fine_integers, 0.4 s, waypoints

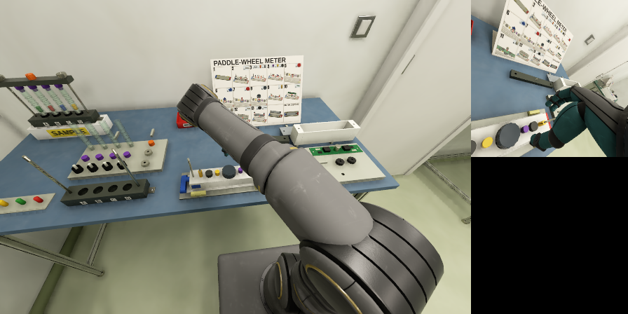R 392 107 168, 0 -1 -100, 63 -78 1, 54, tips 13 6 104, 20 72 105, 5 73 105. Base. Head -7 47. Camera 18 150 530, 68 -8 -73, -12 -99 0
39241,10698,16815,29556,10448,1,5367,1266,599,10418,2032,7203,10526,539,7250,10547,0,0,0,-1190,8220

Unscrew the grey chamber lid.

39113,12955,8815,29878,9703,18,5368,1314,612,10411,2030,7221,10526,537,7268,10550,0,-8,-1,-1184,8220
